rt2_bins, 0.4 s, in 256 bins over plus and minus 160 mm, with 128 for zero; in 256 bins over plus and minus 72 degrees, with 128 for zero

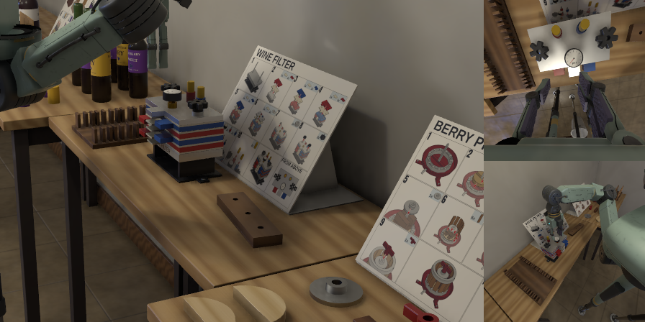R 502 195 263, 1 0 -100, 29 -96 0, 50. Base. Camera 664 -1549 655, 2 94 -34, 100 -1 3

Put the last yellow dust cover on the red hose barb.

0 98 111 135 128 128 128 148 128 128 128
